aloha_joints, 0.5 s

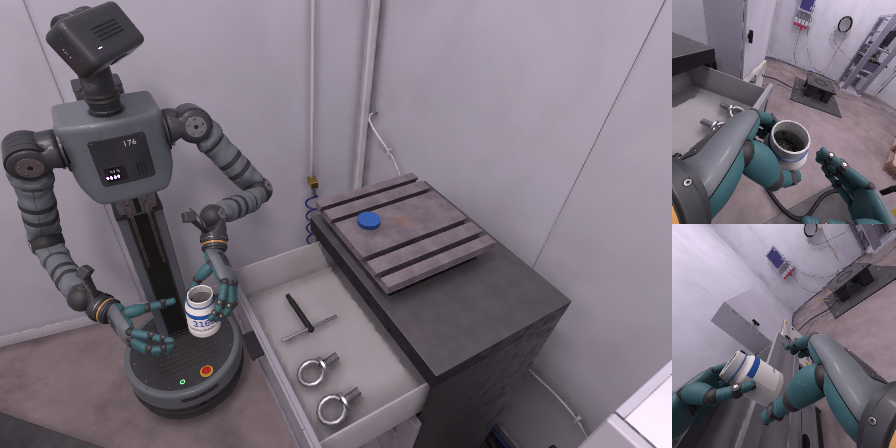R joints -10 12 -11 107 76 -25 19, 442 -20 218, 28 95 -13, 96 -28 2, 96, tips 15 -12 123, 21 106 124, 4 106 125, -13 107 122, -28 104 102. L joints 13 34 -35 128 6 -60 101, 460 51 244, 37 -71 -60, -88 -47 1, 62, tips 15 -9 124, 21 -85 125, 3 -87 125, -13 -86 121, -28 -82 109. Torso joints 730. Camera 1119 -20 1017, -64 41 -65, 50 86 4
[0.223, 0.599, -0.612, 2.225, 0.105, -1.049, 1.758, 0.64, 0.015, -0.009, 0.124, 0.021, -0.085, 0.125, 0.003, -0.087, 0.125, -0.013, -0.086, 0.121, -0.028, -0.082, 0.109, -0.166, 0.215, -0.198, 1.870, 1.327, -0.428, 0.328, 1.00, 0.015, -0.012, 0.123, 0.021, 0.106, 0.124, 0.004, 0.106, 0.125, -0.013, 0.107, 0.122, -0.028, 0.104, 0.102, 0.730]

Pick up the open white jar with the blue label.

[0.224, 0.602, -0.609, 2.233, 0.108, -1.054, 1.759, 0.49, 0.020, -0.051, 0.114, 0.020, -0.061, 0.122, 0.004, -0.073, 0.123, -0.012, -0.080, 0.122, -0.028, -0.082, 0.109, -0.061, 0.137, -0.371, 1.774, 1.018, -0.312, 0.525, 1.00, 0.015, -0.012, 0.123, 0.021, 0.106, 0.124, 0.004, 0.106, 0.125, -0.013, 0.107, 0.122, -0.028, 0.104, 0.102, 0.731]
